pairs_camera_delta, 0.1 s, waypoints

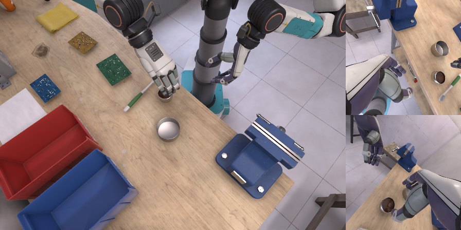R -22 -113 607, 5 40 91, 68 65 -33, 75, tips 15 3 122, 21 93 122, 4 93 123, -12 94 120, -28 93 103. L 132 -143 660, -77 12 63, -40 -85 -33, 43, tips 15 -18 122, 21 -77 123, 4 -77 123, -12 -78 120, -27 -78 107. Camera 782, -5 -41 -91

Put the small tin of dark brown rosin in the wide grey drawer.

R: position x=-1 y=+1 z=+0 rotation rx=-0.1 ry=+0.2 rz=+0.3 grip=+1 thumb thumb_x=+0 thumb_y=-1 thumb_z=-1 index index_x=+0 index_y=+1 index_z=+0 middle middle_x=+0 middle_y=+1 middle_z=+0 ring ring_x=+0 ring_y=+0 ring_z=+0 little little_x=+0 little_y=+0 little_z=+0 | L: position x=+9 y=+10 z=+64 rotation rx=+8.5 ry=-18.1 rz=-6.8 grip=+1 thumb thumb_x=+1 thumb_y=+0 thumb_z=+0 index index_x=+0 index_y=+0 index_z=+0 middle middle_x=+0 middle_y=+1 middle_z=+0 ring ring_x=+0 ring_y=+0 ring_z=+0 little little_x=+0 little_y=-1 little_z=+0
